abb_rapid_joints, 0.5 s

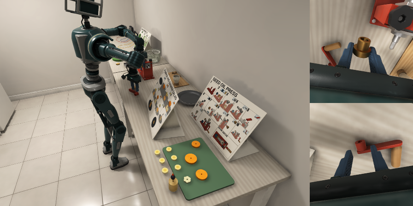R joints 89 73 -130 143 -126 66 -121, 230 -260 60, 0 0 -100, -31 95 0, 40. L joints 89 0 -97 90 89 -82 168, 378 -89 158, -1 0 -100, 98 -21 -1, 33. Torso joints 488. Base. Camera -249 -1486 785, 39 74 -55, 87 -50 -5
T_ROB_R: MoveAbsJ [88.6,72.9,-130.4,142.7,-125.5,66.4,-120.7], vmax, fine, tool0;
T_ROB_R: g_MoveTo 39.8;
T_ROB_L: MoveAbsJ [88.8,0.1,-97.3,89.9,89.4,-82.4,167.9], vmax, fine, tool0;
T_ROB_L: g_MoveTo 33.2;
Set_torso [488.3];
Set_base [0.0,0.0,0.0];

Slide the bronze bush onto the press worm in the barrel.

T_ROB_R: MoveAbsJ [88.7,72.9,-130.4,142.7,-125.4,66.5,-120.5], vmax, fine, tool0;
T_ROB_L: MoveAbsJ [87.4,-3.6,-97.8,82.5,88.7,-82.0,164.3], vmax, fine, tool0;
T_ROB_L: g_MoveTo 25.7;
Set_base [0.0,0.2,0.0];
